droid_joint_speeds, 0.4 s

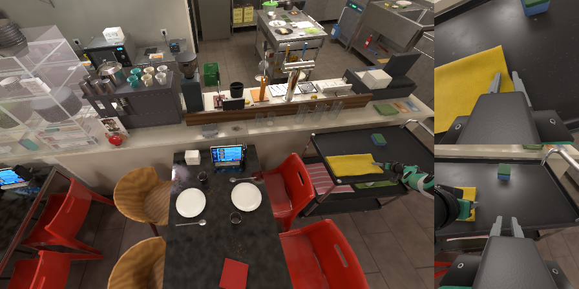R joints 11 -35 122 1 -35 -1, 274 -248 947, 77 -13 -62, -17 -99 0, 20. L joints -54 36 28 -47 -44 68, 397 -134 867, 67 -5 -74, -22 -97 -13, 25. Torso joints 414. Base. Camera -207 956 2026, 62 1 -78, -8 -99 -7

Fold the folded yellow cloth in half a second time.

[0.00, 0.00, 0.00, 0.00, 0.00, 0.00, 0.75, 0.01, -0.07, 0.12, 0.02, -0.02, -0.05, 0.89, 0.000, 0.000, 0.000, 0.000]
